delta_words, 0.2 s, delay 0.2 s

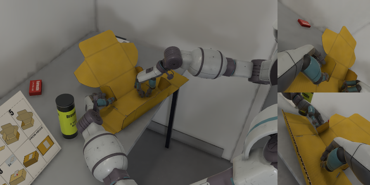R 72 986 1150, -1 100 0, -99 -1 14, 2, tips 22 47 153, 30 70 155, 6 69 154. L -112 949 1065, 63 29 72, 77 -24 -59, 34, tips 21 -32 153, 30 -88 154, 6 -85 154. Base. Camera 1810, 3 65 76, 100 -4 0

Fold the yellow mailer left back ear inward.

R right 3 down 11 near 1 tipaway 0 open 15t499486502i501503500m500500500 L left 9 down 4 away 7 ccw 1 open 40t501528499i500486500m500482500 B500500500
